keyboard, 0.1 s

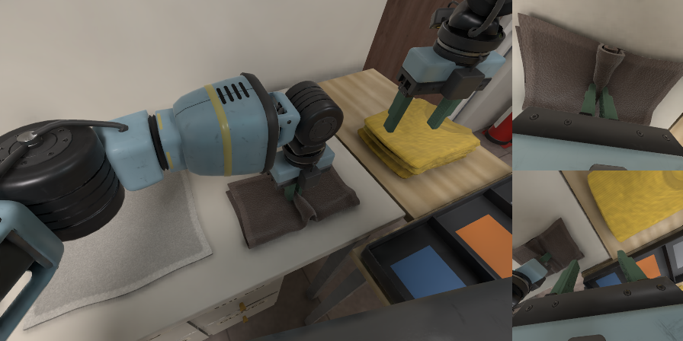R 271 283 332, 0 100 0, 99 0 11, 70. L 77 436 287, 0 100 1, 92 0 40, 9. Base. Head -12 52. Camera 1275, 0 78 62, 100 0 0

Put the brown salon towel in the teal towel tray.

L> r5 x5
